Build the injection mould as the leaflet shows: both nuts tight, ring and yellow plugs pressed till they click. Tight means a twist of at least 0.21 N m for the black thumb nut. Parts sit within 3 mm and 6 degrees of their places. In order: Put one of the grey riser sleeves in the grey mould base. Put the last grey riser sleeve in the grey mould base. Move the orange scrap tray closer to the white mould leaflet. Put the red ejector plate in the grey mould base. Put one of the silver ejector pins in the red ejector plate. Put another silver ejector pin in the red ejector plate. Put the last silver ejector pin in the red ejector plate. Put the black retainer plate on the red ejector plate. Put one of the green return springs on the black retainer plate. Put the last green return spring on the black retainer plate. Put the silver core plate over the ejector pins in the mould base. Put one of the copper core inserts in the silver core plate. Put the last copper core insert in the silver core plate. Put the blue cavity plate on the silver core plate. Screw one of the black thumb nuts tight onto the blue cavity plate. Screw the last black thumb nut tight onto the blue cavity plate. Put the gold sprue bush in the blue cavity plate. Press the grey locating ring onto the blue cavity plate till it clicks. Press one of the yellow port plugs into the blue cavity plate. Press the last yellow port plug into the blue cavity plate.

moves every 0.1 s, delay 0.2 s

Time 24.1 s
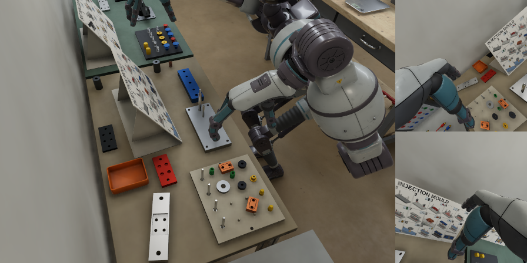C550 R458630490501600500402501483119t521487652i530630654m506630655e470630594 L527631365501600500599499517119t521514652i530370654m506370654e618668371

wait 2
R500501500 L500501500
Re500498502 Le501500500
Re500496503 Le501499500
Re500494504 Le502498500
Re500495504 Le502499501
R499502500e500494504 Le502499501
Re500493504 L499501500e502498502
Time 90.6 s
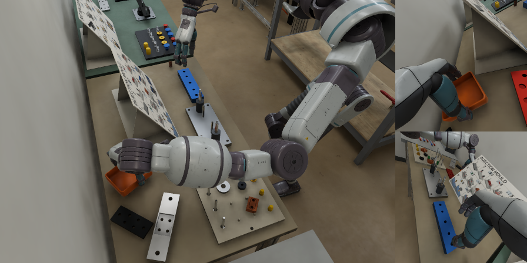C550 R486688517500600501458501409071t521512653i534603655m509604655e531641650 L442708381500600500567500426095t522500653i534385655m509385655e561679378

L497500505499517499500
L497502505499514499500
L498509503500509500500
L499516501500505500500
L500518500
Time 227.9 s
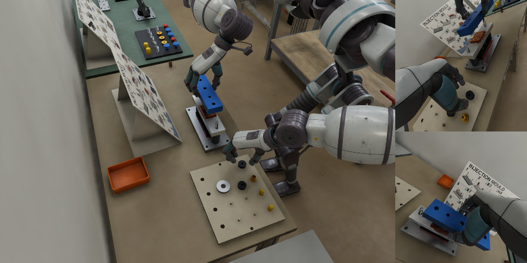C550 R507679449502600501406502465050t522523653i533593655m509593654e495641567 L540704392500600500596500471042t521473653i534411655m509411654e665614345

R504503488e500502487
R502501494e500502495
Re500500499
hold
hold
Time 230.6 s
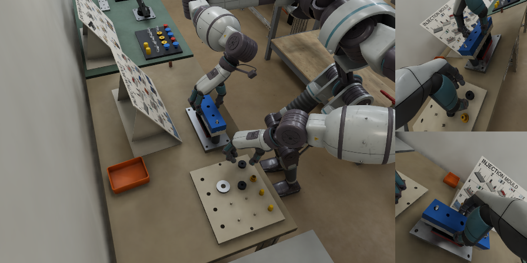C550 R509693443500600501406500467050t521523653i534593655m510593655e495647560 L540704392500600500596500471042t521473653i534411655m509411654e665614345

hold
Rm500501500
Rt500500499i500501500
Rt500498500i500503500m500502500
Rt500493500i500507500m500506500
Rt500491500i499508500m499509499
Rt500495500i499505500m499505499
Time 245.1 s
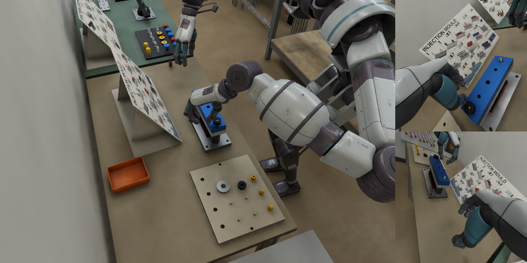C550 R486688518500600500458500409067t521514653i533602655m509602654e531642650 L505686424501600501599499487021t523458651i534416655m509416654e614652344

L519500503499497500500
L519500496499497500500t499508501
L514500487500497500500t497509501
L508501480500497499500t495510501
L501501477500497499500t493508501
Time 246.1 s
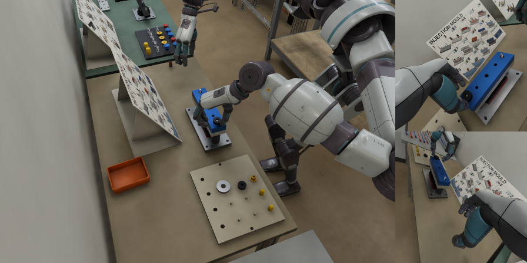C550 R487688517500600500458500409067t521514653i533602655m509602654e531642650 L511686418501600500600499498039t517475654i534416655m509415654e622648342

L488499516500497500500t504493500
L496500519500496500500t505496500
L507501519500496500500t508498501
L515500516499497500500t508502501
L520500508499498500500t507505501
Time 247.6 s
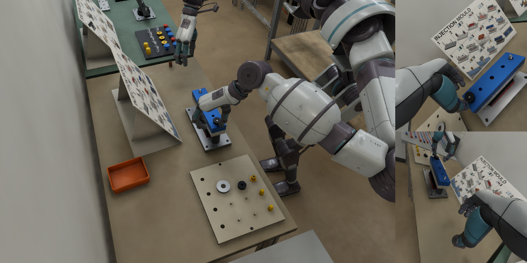C550 R487688517500600500458500409067t521514653i533602655m509602654e531642650 L509687416501600501600499507038t518474654i534416655m509415654e619649342

L494499522t503497500e477509506
L509499521t504500501e490502502
L519500517t503502501
L526500510
L528501502
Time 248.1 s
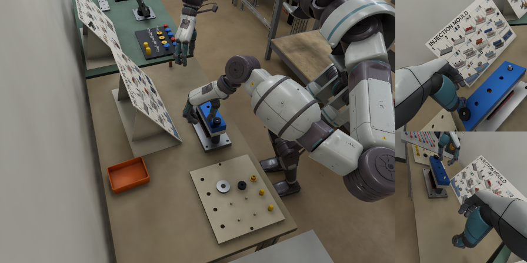C550 R486688518500600500458500409067t521514653i533602655m509602654e531642650 L506687425501600500600499507030t520466653i534416655m509415654e610653345

L525500489500500500500t500504500
L518500482t498505500
L510499485t499502500
hold
Lt500499500
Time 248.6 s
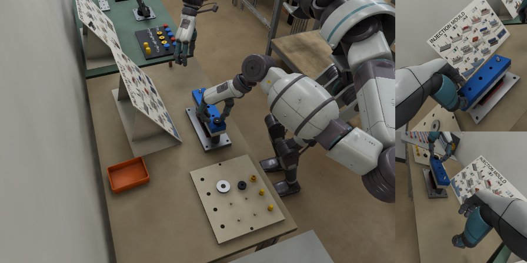C550 R487688517500600500458500409067t521514653i533602655m509602654e531642650 L517687423500600500600500507033t522469653i534416655m509415654e623647342

hold
hold
hold
hold
hold
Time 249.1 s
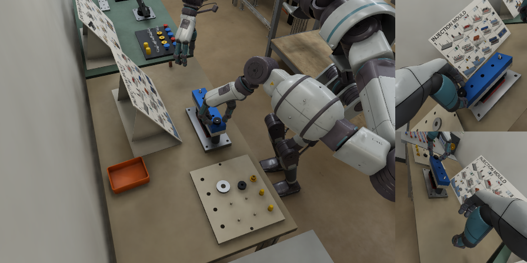C550 R486688518500600500458500409067t521514653i533602655m509602654e531642650 L517687422501600500600499507033t521469653i534416655m509415654e623647342

L500502500t500496500i500504500m500503500
L501502499499501500500t500495500i500505500m500505500
L502502499t500495500i500505500
Lt500495500i500505500m500505500
Lt500496500i500501500m500502500
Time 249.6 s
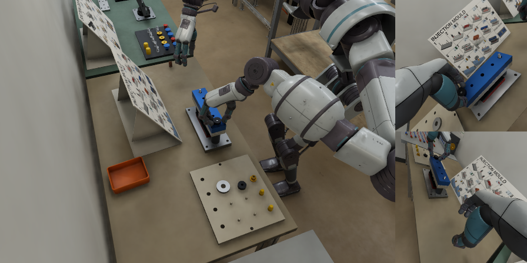C550 R486688518500600500458500409067t521514653i533602655m509602654e531642650 L518687422501600500600499506024t521465653i534421655m509419655e624647342

L500500500t500499500m501500500
Lt501488497i499507498m500506498
Lt502475492i498514496m499512495
Lt504465486i497519493m499518492
L500500500500503500500
L500500500500517500500t504466486i497519494m499517493
L500500499500532500500
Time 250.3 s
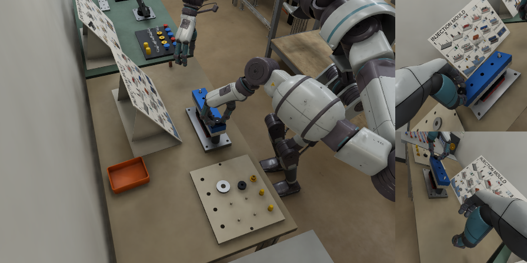C550 R487688517500600500458500409067t521514653i533602655m509602654e531642650 L518687422501600500600499505018t522461653i534423654m509422654e624647341

L500499499501541500500
L499500499501542500500i496519493m500516493
L499500499501541500500
L499500500501541500500
L499500500500542500500e479510503
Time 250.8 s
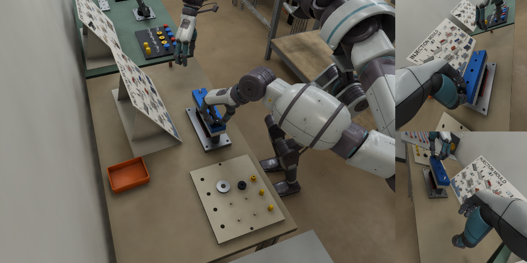C550 R487688517500600500458500409067t521514653i533602655m509602654e531642650 L518687422501600499583499445017t523460653i535423655m508423654e630643341

L499500500500545499500
L500500501500549499500t499467486
L500500501500551499500
L501500501500536499500t496467486i496521492m500513494
hold
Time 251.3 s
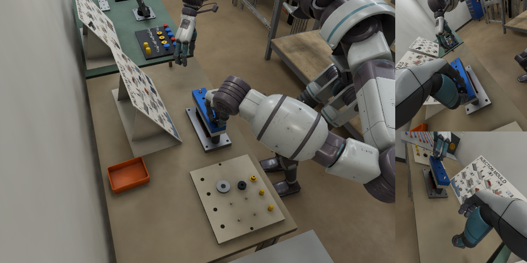C550 R486688517500600500458500409067t521514653i533602655m509602654e531642650 L517687421500600501520501402017t528460653i534421655m508425654e615652343

Lt491466486m500511495
L503500500499501500500
Lt490467486i498522492m501511495
hold
L502500501499509500500t488467486
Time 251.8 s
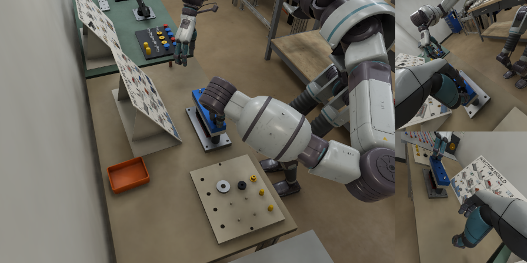C550 R486688517500600500458500409067t521514653i533602655m509602654e531642650 L517687422500600501507501400017t530460653i533421655m507426654e610654345

L502500501499523500500e476506507
L502500501499527500500
L500500500499517500500t488467486i496520493
L499500500499506499500t488467486i496516494m500514494
hold
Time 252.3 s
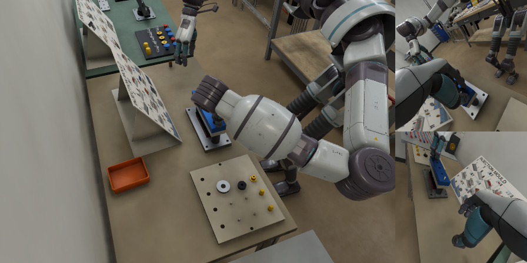C550 R487688517500600500458500409067t521514653i533602655m509602654e531642650 L517687422500600501481501402016t529460653i535424654m508424654e603656347

Lt487467486i497517494
L499500501499503500500
L499501501499515500500t486467486
L499501501499526500500
L499501501499523500500t485467485
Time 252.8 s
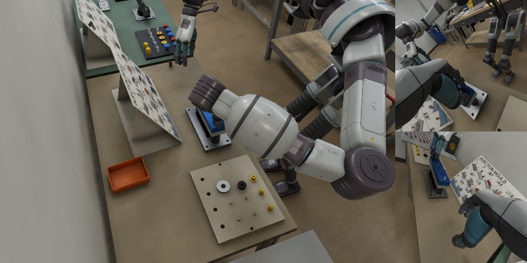C550 R487688517500600500458500409067t521514653i533602655m509602654e531642650 L517687422500600501474501403016t528460653i534424654m508424654e601657348

hold
Lt492467486m500511495
hold
hold
L501501501499516500500
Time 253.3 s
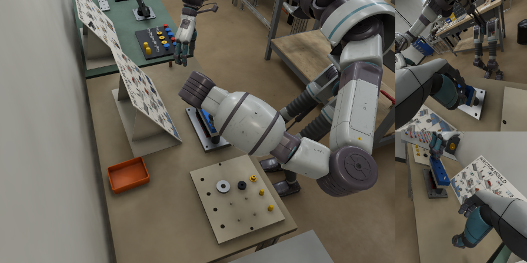C550 R487688517500600500458500409067t521514653i533602655m509602654e531642650 L517687422500600501457501410017t521461653i535423655m508425654e595659350

L501501501499528500500e474499510
L501501501499525499500
hold
hold
hold
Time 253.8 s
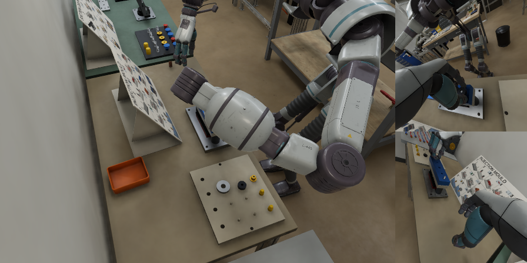C550 R486688518500600500458500409067t521514653i533602655m509602654e531642650 L516687422501600501435502424017t522461653i535422655m508426654e588659353

L502501501499516501500e488486502
L501501501499529501500e479476504
L501500501499525500500
Lt502469488i496523492m501509496
L501500496499503500500t517478492i496521493m500510495
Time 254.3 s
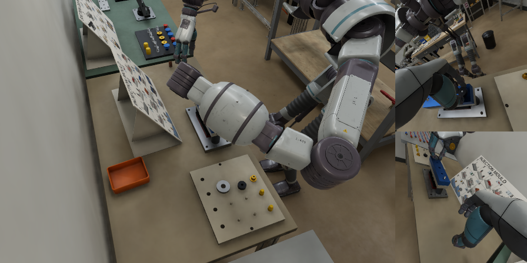C550 R486688518500600500458500409067t521514653i533602655m509602654e531642650 L516687423501600501418501443001t507448647i535423655m508431652e582653354

L500501495i496520493
Lt517482494i496519493m498513495
L499503495498498500500t514486496i497516494m498510496e503494497
L499503495498495500500t510502502i498505497m499500499e505491496
L500503495499494500500t506521505i500493499m501489501e505491496
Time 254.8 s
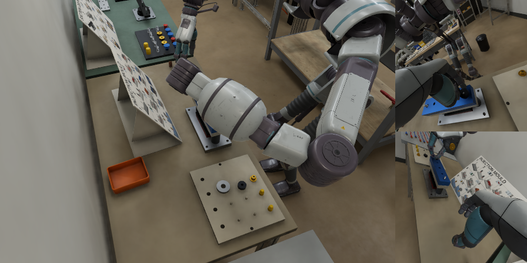C550 R487688518500600500458500409067t521514653i533602655m509602654e531642650 L517686423501600501417501445000t508442646i534426655m508428653e582652354

Lt505527506i500488500m501486502
Lt507531507i500487501
Lt510532507i500492501m500494501
L499504496499487499500t516522504i500498500
L500501498499464500500t509503501
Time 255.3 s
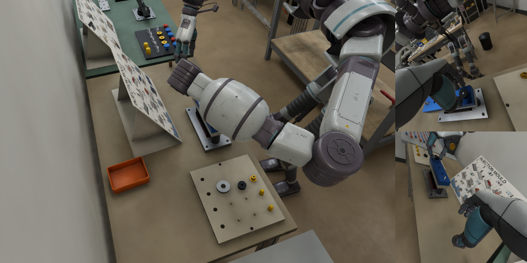C550 R487688517500600500458500409067t521514653i533602655m509602654e531642650 L517687422501600501419501441037t514471652i534413655m509414655e583650353

L501499499499446500500t504495500e551491478
L502499498499438501500t499491500
L501499498500438501500t498494500
L501500498501439501500
L500499499502443502500e561480486
